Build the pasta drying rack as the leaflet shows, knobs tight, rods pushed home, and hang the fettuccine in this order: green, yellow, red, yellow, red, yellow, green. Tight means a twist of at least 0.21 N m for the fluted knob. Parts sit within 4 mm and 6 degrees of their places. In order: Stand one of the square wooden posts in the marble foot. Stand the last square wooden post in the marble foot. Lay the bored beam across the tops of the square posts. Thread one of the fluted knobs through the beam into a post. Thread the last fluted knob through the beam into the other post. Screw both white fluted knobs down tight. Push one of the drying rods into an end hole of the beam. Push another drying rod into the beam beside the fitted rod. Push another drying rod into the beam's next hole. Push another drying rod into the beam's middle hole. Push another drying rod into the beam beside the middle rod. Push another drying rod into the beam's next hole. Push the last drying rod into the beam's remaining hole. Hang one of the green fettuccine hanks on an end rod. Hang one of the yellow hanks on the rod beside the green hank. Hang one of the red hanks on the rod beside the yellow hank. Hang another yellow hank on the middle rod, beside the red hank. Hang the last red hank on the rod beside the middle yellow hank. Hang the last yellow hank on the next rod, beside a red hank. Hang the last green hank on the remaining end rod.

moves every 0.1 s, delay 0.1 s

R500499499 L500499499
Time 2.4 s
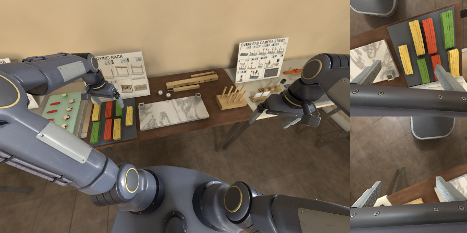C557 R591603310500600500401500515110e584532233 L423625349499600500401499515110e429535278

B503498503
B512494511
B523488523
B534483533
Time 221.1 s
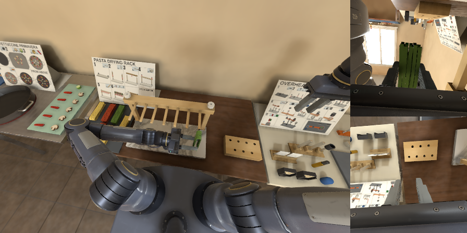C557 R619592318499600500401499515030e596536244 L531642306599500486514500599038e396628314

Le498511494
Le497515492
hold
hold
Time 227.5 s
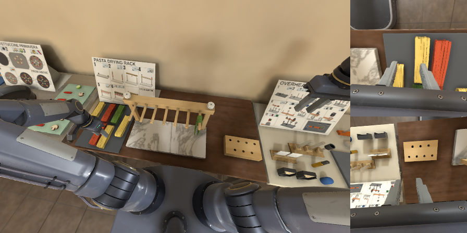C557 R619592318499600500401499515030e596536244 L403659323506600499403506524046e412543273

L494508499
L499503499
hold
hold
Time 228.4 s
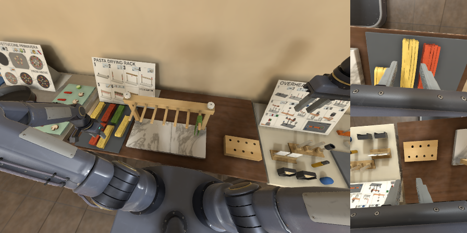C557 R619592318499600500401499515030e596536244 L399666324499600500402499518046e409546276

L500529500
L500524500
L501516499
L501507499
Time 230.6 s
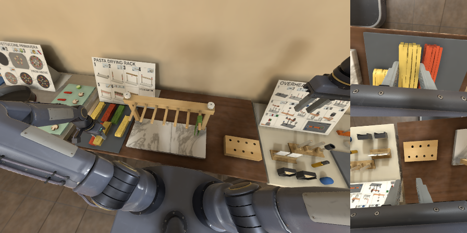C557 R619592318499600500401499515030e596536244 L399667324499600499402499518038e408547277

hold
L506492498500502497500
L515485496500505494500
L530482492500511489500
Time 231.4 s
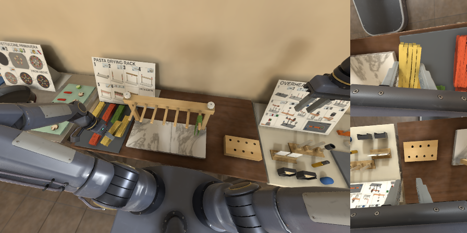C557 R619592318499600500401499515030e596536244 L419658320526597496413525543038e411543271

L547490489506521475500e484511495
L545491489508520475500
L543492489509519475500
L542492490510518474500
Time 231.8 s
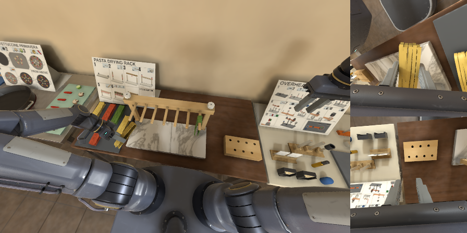C557 R619592318499600500401499515030e596536244 L439655316556582492443545569038e405547268

L542491489512517474500
L542491489514515474500
L541491490515513474500e466544496
L542491490515511474500e467550498
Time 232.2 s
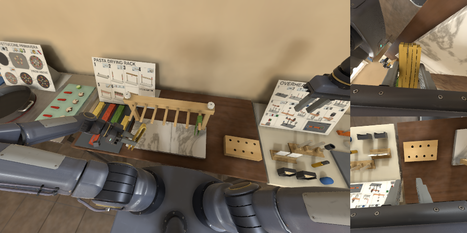C557 R619592318499600500401499515030e596536244 L457651312581557489481545587038e393560267

L543490491516510475500e470556500
L545490490517508475500
L546489489517506475500
L550489489517504476500
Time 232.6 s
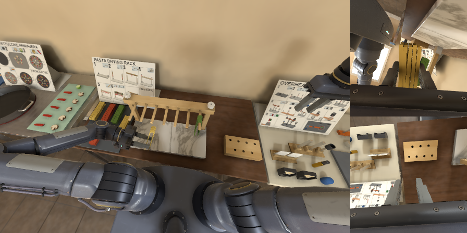C557 R619592318499600500401499515030e596536244 L477647308596526487507523597038e380584267

L554490489516502479500
L555492490510501486500
L553494492504500494500
L552496496
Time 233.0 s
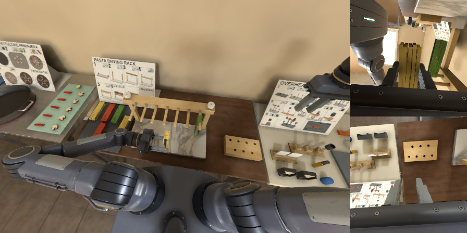C557 R619592318500600500401499515030e596536244 L500643305599502486514501599038e376614276

L546497502
L534498506500500501500
L519500509
L507501507
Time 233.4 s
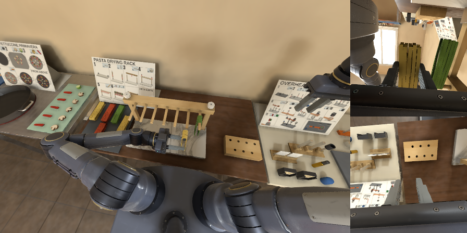C557 R619592318499600500401499515030e596536244 L517642306599501486514500599038e384626296

hold
hold
hold
L500501503501500499500
L501503507501499498500
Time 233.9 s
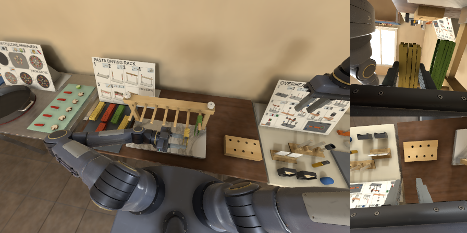C557 R619592318499600500401499515030e596536244 L518642307599502486514501599038e386627299

L501502508
L501500507
L500499508
L500499507
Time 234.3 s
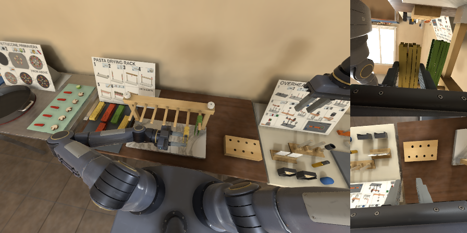C557 R619592318499600500401499515030e596536244 L519643311599500487513500599038e386629299

hold
L500500500
hold
hold
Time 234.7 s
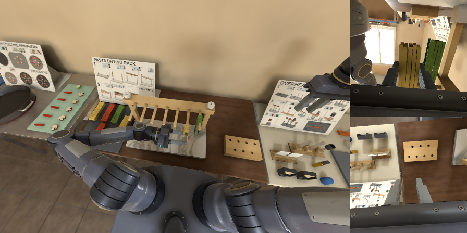C557 R619592318499600500401499515030e596536244 L519643313599500487513500599038e387628300

L501499507
L503499515
L504499520
L503499522
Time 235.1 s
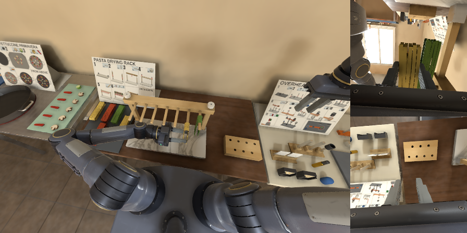C557 R619592318500600500401499515030e596536244 L519643316599500487513499599038e388628302

L503499519
L503500516
L502501511
L501503508
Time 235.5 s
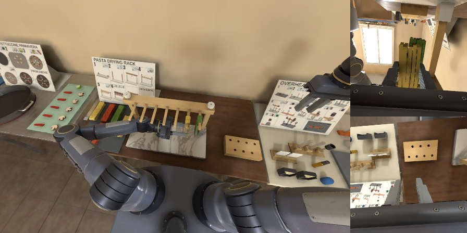C557 R619592318499600500401499515030e596536244 L521643325599500487513500599038e391628306

L500504503
L500504500500500500520
hold
hold
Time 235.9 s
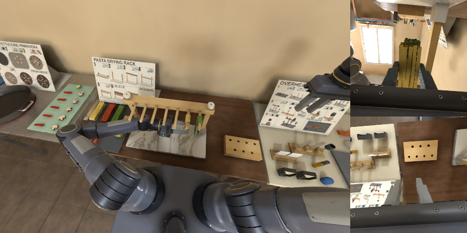C557 R619592318499600500401499515030e596536244 L521644327599500487513499599038e392629307

L499503500
hold
hold
R500499498
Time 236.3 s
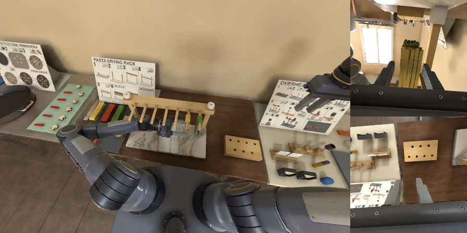C557 R619592318499600500401499515030e596536244 L521645327599500487513499599056e392629307

hold
hold
hold
L492499498e495493495
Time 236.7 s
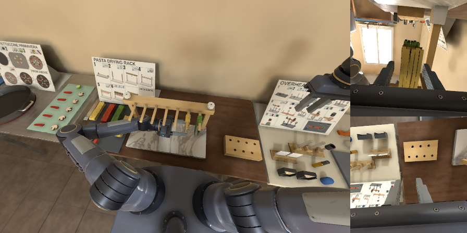C557 R619592318499600500401499515030e596536243 L521645327599500487513500599058e391629307

L483500498
L477500499
L475499501
L475499501
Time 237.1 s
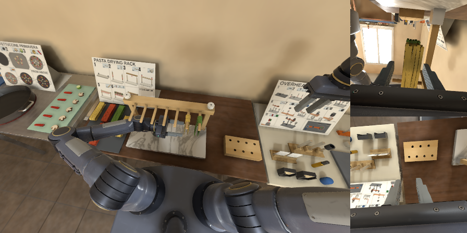C557 R619593318499600500401499515030e596536244 L514645327599500487513500599058e388627303

L475500498500500500494
L477500490499500502500
L477500481497500504500
L470502473494500508504
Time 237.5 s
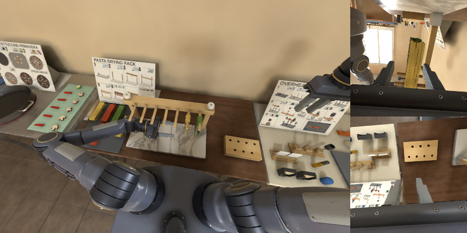C557 R619593318499600500401499515030e596536243 L503645324599502487513501599058e383622294

L462504469491500513500
L455505470488499518500
L451505474485497521500
L448505481484495523500
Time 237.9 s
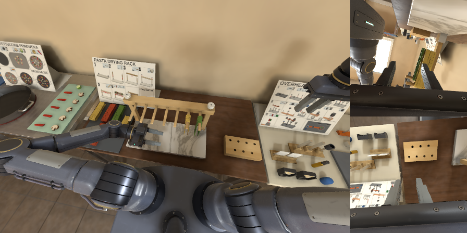C557 R619593318499600500401499515030e596536244 L485647312597522488508519598052e377601277

L447505487483494524500
L446505493483492525500
L446506499484490526500
L447506504485488526500
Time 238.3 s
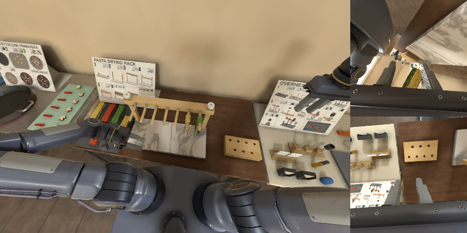C557 R619593318499600500401499515030e596536244 L462649307585552489486542589052e387567264

L446505508486486526500
L447505511488484525500
L448506513489483525500
L447506516491482525500
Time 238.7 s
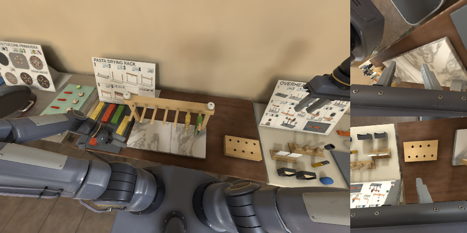C557 R619593318500600500401499515030e596536244 L439652310562578492450547573052e403548264

L445505518492481525500
L446505518494481524500
L443506519496480524500
L443507519498480522500
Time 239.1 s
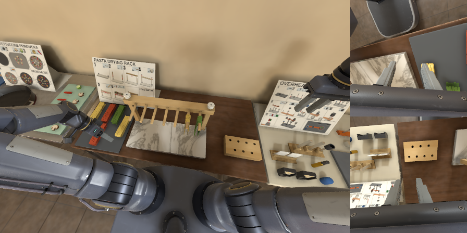C557 R619593318499600500401499515030e596536244 L415654318532594495418531549052e410543267

L443509519499481521500e492508509
L448512518500485517500
L454515517501487514500
L470516511501492509500
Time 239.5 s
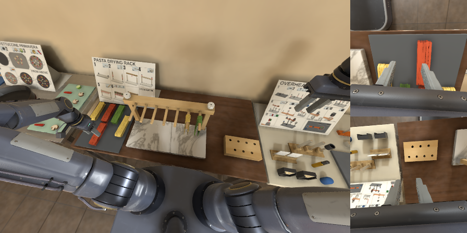C557 R619592318499600500401499515030e596536244 L392658325506600498403506525052e407546271

L484515505501496506500
L494509502501498503500
L499503500
hold
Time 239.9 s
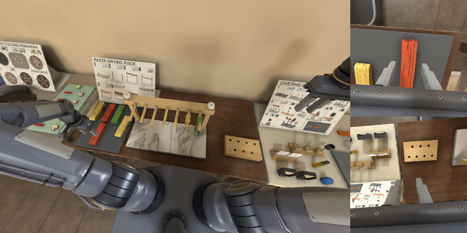C557 R619592318499600500401499515030e596536244 L386663328499600499402499518052e403550275

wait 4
L501499499
hold
hold
hold
L500509500
L499519501500499500500
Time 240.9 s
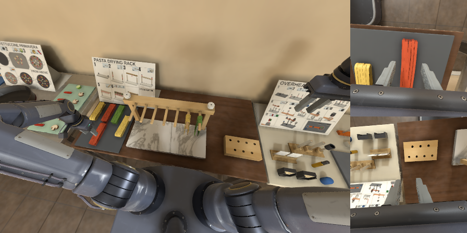C557 R619592318499600500401499515030e596536244 L386663328499600500402499518052e404550275

L499526501
L499528500
L501523499
L501515499
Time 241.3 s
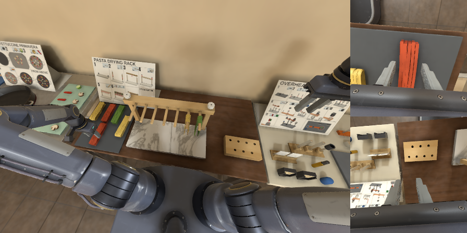C557 R619592318499600500401499515030e596536244 L385672328499600499402499517052e399556279

L501507499
L500502499
hold
L500499499500500500482
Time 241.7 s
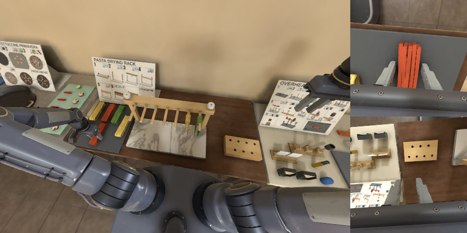C557 R619592318500600500401499515030e596536244 L386678328499600499402499517052e397559281

hold
hold
hold
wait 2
L501498499501500500495
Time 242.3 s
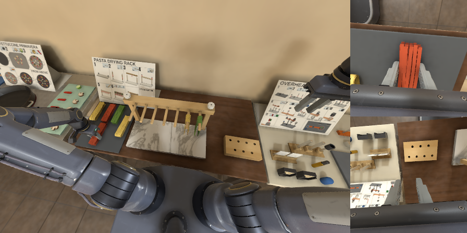C557 R619592318499600500401499515030e596536244 L386678328499600499402499517038e397559281

L500493499
L500487499
L500480499
L500476499
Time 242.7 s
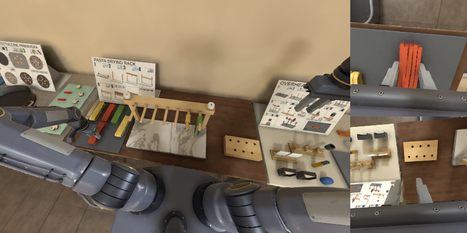C557 R619592318500600500401500515030e596536244 L386675328499600500402499517038e398557280

L500479499
L500486499
L500493499
Le499501498
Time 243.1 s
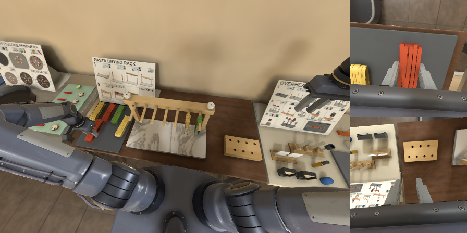C557 R619592318499600500401499515030e596536244 L386667328499600500402499517038e402552277

hold
hold
L503490498500502499500
L509480495499504496500
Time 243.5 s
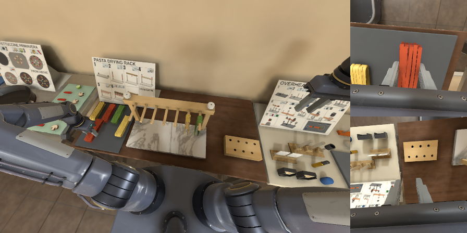C557 R619592318499600500401499515030e596536244 L386667328499600500402499517038e402552276

L522474488499508492500
L535473481499512488500
L546475476500515484500
L552481475501517480500
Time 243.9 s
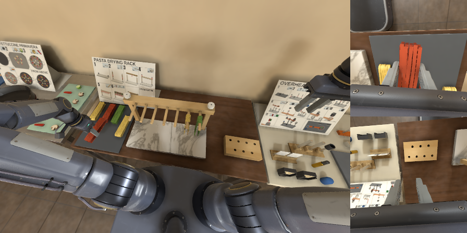C557 R619592318500600500401500515030e596536244 L397656323512599498406512531038e407546271

L556486476502520478500e507493487
L556489478503520476500
L558490480505521475500
L556492483508520475500
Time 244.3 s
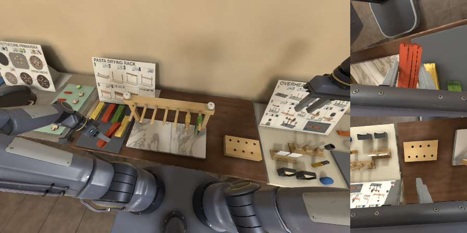C557 R619592318499600500401499515030e596536244 L420650314542590494427538557038e412542265

L556492485509519474500
L555493486511518473500e475520494
L555493488512516473500e468527494
L554493489513514473500
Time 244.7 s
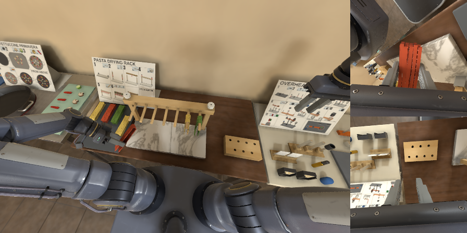C557 R619592318499600500401499515030e596536244 L441648309568573490458548577038e406546263

L555494490515513473500
L556495491517512474500
L556495492517509475500
L556494492516507475500
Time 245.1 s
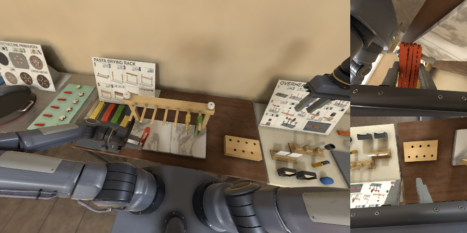C557 R619592318499600500401499515030e596536244 L468645305591541487497536593038e390564263

L556494494516505476500
L555495498515504479500
L554495504513502482500
L548496509511501485500
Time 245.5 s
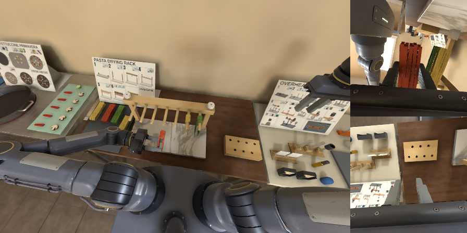C557 R619592318499600500401499515030e596536244 L493643304598511486513512598037e377596273

L534498511507500490500
L520500512504499495500
L509500507
hold
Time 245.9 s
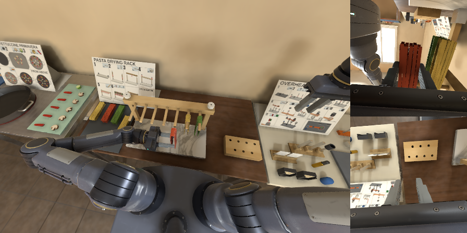C557 R619592318499600500401499515030e596536244 L505642309599499486514500599038e379618286

L500500499500500500500
hold
hold
hold
L499500503500501501500
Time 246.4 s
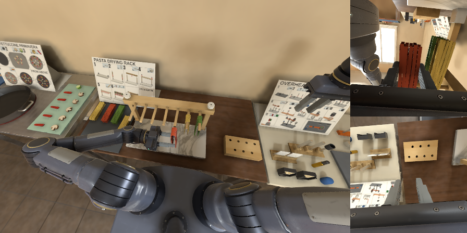C557 R619592318499600500401499515030e596536244 L506642309599499487513500599038e379619287

L499500506
L500500507500501501500
L500499507
L501499507
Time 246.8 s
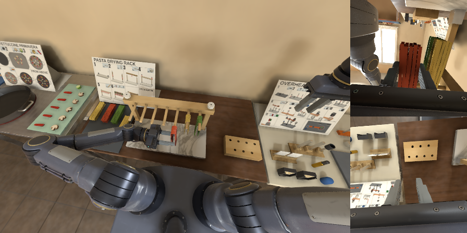C557 R619592318499600500401499515030e596536244 L505642312599501485515501599038e380618289

L501499506
hold
hold
hold
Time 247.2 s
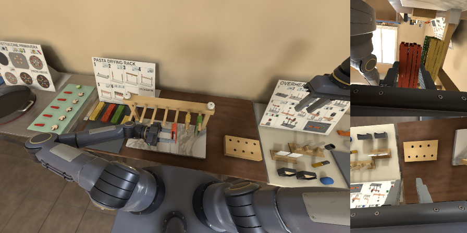C557 R619592318499600500401499515030e596536244 L506642314599501485515501599038e381618291

hold
L501500507
L503499515
L504499520
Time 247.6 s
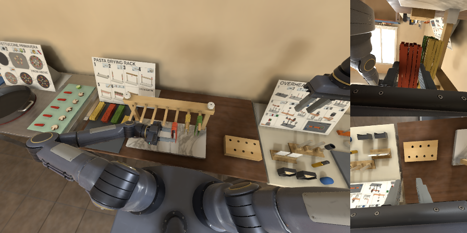C557 R619592318499600500401499515030e596536244 L506642317599501485515501599038e381618292

L504499523
L504498520
L503498515
L502501511
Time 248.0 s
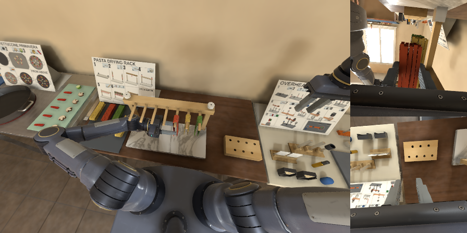C557 R619592318499600500401499515030e596536243 L508642326599501485515501599038e384618298

L501503508
L501504503
L500504500500500500520
hold
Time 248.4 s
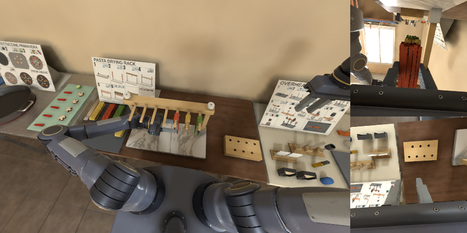C557 R619592318499600500401499515030e596536243 L508643329599501485515501599038e385619300

hold
hold
hold
hold
L492499499
